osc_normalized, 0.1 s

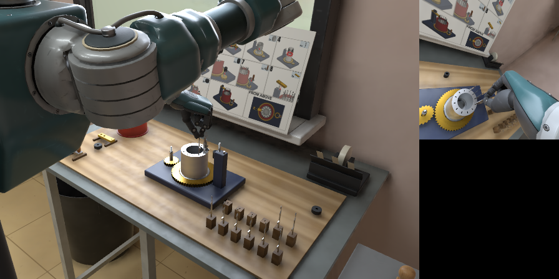R 493 -53 180, 9 -10 -99, 65 -75 14, 0, tips 15 40 124, 17 52 126, 7 45 63, -10 43 56, -22 42 51. Base. Camera -275 -455 636, 79 38 -48, 45 -89 4

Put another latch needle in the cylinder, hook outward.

[0.001, 0.002, -0.012, 0.000, 0.000, 0.000, 1.00, 0.000, 0.000, 0.000, 0.000, 0.000, 0.000, 0.000, 0.000, 0.000, 0.000, 0.000, 0.000, 0.000, 0.000, 0.000, 0.000, 0.000, 0.000]
